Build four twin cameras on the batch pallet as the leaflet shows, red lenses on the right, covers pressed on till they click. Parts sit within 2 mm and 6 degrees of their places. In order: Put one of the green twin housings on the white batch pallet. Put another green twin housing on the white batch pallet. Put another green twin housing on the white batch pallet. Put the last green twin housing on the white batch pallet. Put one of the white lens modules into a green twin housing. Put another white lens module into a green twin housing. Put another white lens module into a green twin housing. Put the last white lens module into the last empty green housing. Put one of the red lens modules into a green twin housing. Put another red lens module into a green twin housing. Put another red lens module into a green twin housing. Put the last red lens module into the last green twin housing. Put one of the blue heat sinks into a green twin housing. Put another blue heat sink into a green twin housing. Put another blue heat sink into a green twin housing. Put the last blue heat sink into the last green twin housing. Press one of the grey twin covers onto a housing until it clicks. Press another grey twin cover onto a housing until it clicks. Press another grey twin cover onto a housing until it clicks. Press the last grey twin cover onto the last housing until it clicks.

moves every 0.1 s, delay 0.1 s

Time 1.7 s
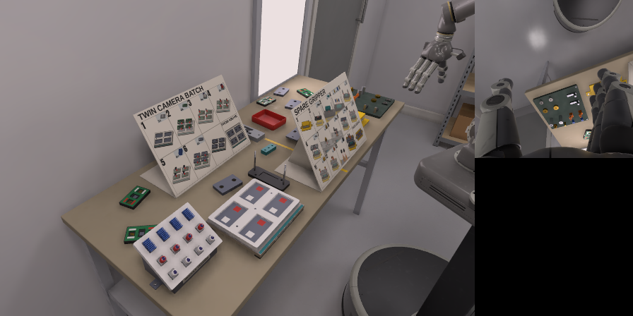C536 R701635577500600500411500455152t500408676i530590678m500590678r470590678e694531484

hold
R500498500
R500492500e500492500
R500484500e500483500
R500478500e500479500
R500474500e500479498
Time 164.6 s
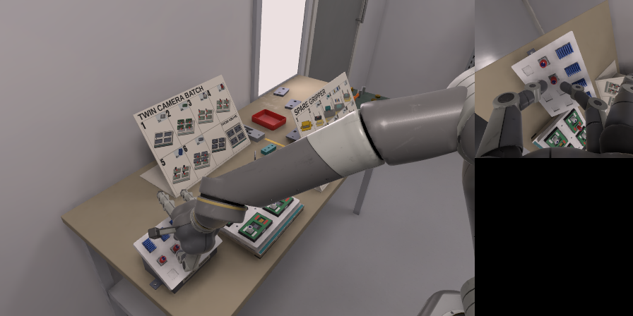C536 R466655377460585534475454585023t500476676i530625657m500522678r470625657e574543333

R497506503
R497505502
hold
hold
hold
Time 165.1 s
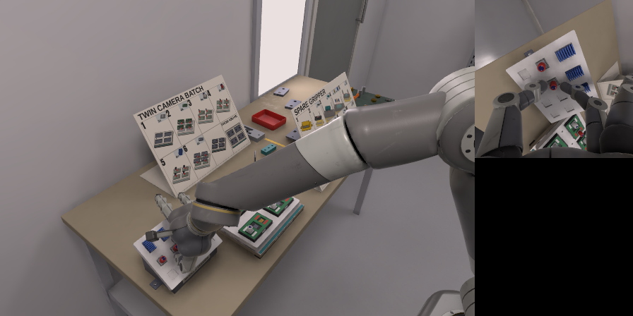C536 R464659379460585534475454585023t500476676i530625657m500522678r470625657e571545334

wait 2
Rt500504500m500496500
hold
Rt500504500m500496500
Rt500504500m500496500
Rt500504500m500496500
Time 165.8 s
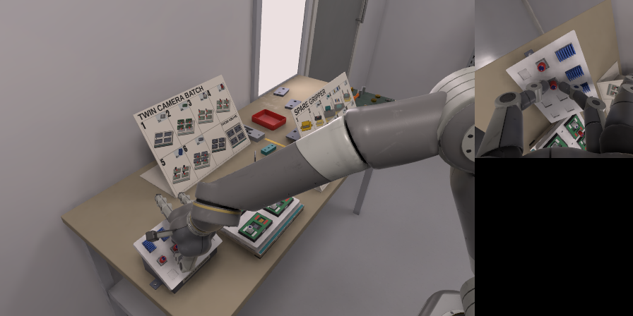C536 R464659379459585534475454585017t500478676i530625657m500519678r470625657e571545334

Rt500504500m500496500
Rt500504500m500495500
Rt500501499m500497498r500499501
Rt500504498i500497502m500492496r500495504
Rt500507496i500493506m500487494r500493506
Rt500508497i500492507m500488495r500493506
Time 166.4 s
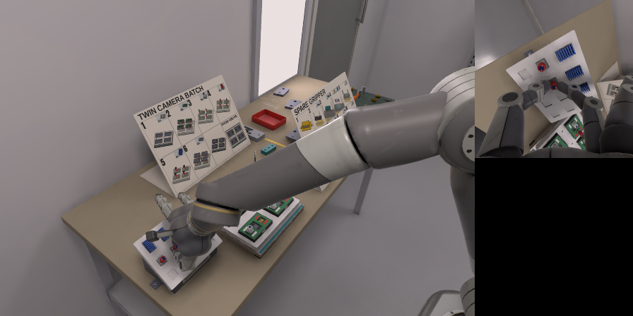C536 R464659379459585534475454585011t500482676i530624657m500516678r470624657e571545334

Ri500492506r500492506
Ri500492506r500492506
Ri500492506r500492506
Ri500492505r500492505
R503495498i500492505r500492505
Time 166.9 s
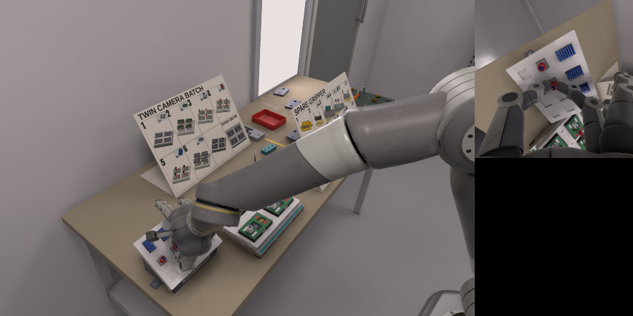C536 R464659379460585534475454585009t500482675i530612667m500515677r470612667e571545334

R507486494i500496502r500493504
R516480496499500499500i500495503r500492504
R528479505497500496500i500495503
R538486517495500493500i500494503r500494503
R540496526493500492500r500495502
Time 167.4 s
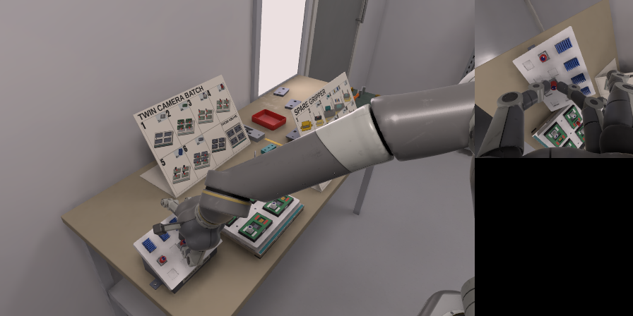C536 R471651378462586533474456586009t500483675i530603673m500515677r470600674e580541333

R540504531492501490500
R540507533492501489500i500497501r500497501
R540506533491500489500
R540506534491500488500i500497501
R540507534491501488500
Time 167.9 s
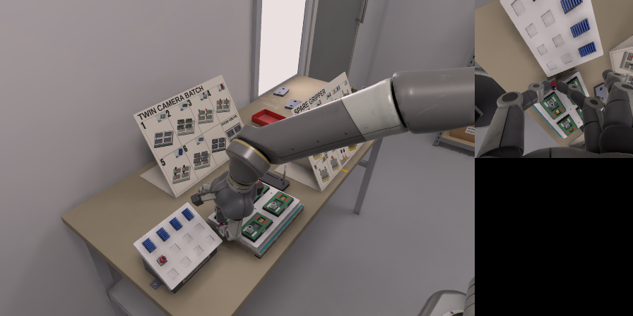C536 R493652394478595520468473591009t500483675i530597675m500515677r470595676e586540339

R539507533492501489500e499506523
R538510531493501491500
R536515530495500492500
R525519522496500494500
R512522511
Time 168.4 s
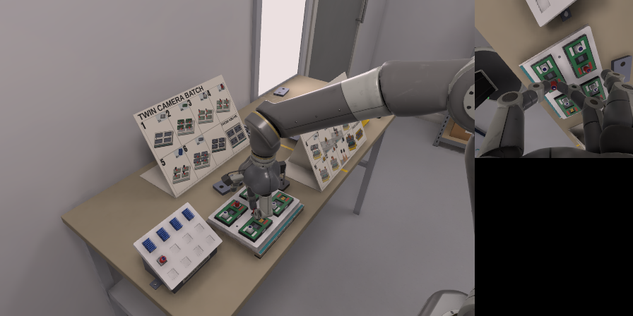C536 R515658411496600507465492593009t500483675i530595676m500515677r470595676e585543351

R504518504
hold
R499501500
hold
R500500500
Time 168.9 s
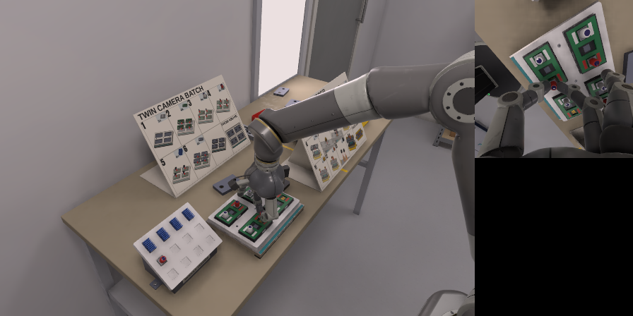C536 R518665414498600505465494594009t500483675i530595676m500515677r470595676e583545355

hold
hold
R499502500
R499504501
R500505501
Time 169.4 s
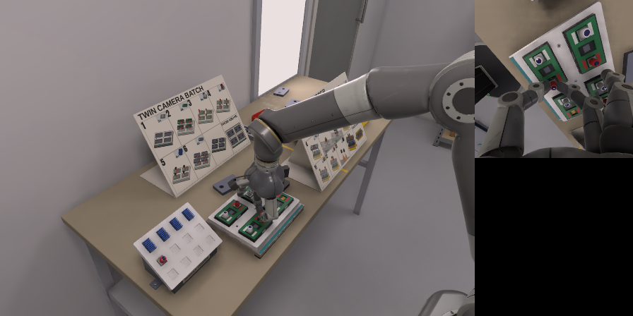C536 R518665415498600505465494594009t500483675i530595676m500515677r470595676e583546355

R500505500
R500504500
R500503500
hold
hold
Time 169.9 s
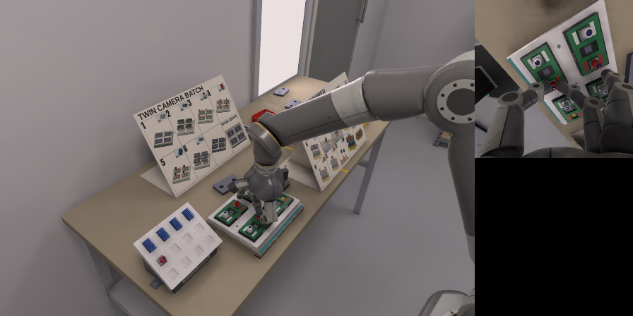C536 R518667415498600505465494594009t500483675i530595676m500515677r470595676e582546356

R500501500
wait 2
R500500500t500504499m500494498
Rt500499500m500499500
Rt500498500m500501500
Rt500497500m500503500
Rt500496500m500504500
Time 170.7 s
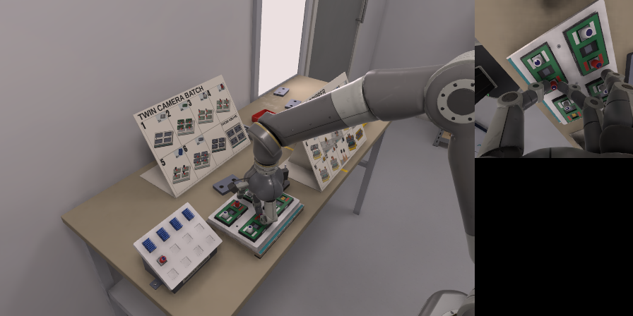C536 R518667415498600505465494594010t500482675i530595676m500516678r470595676e582546356

Rt500496500
Rt500496500
R500498500t500496500
R500489499
R499479497500499500500i500510495m500501500r500510495
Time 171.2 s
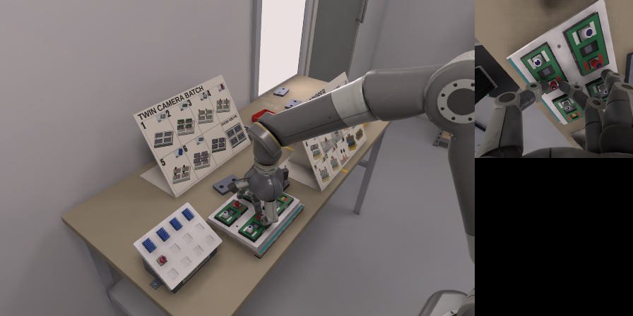C536 R518667415498600505465494594019t500477675i530595676m500520678r470595676e582546356

R490473489502494502500t500499501i500517491m500502500r500517491
R479471480503489503500i500517490r500517491
R471477471505485504500i500516489m500502500r500516489
R466485468506481506500i500514490r500514489
R464491467508478506500i500511492r500511491
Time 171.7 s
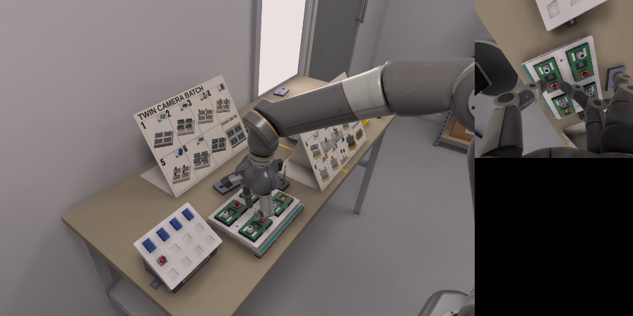C536 R511655408494599508455490589023t500475676i530611667m500521678r470611668e586542348

R464493467509476506500
R464493466510476506500i500502498r500504497
R464493467512476506500i500501499
R464494466513476505500
R464494466513477505500i500504496
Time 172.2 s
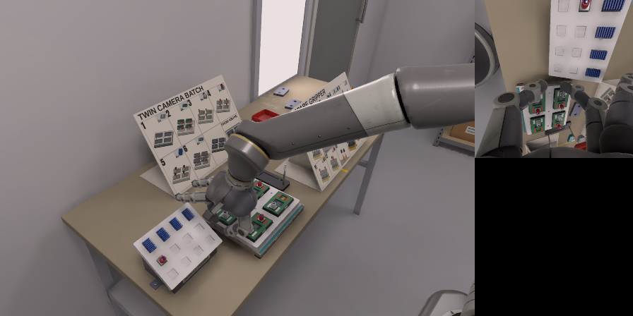C536 R489650388475595520422468554024t500475676i530622660m500522678r470625657e588540340

R463495467513479504500i500503497
R463497468512481503500i500503497
R462501471511484502500
R465506477509488502500
R474512489505493502500
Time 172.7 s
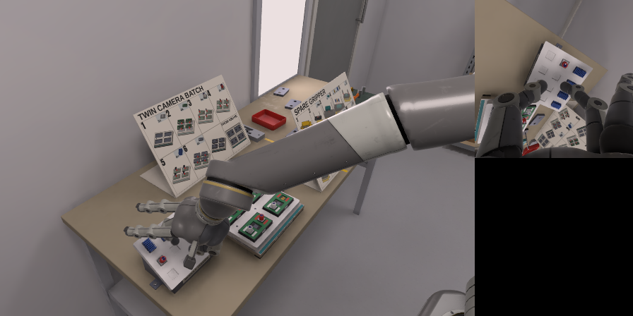C536 R468648371460587529411456511024t500475676i530622659m500522678r470625657e582541335

R485516500
R494511504
hold
hold
hold
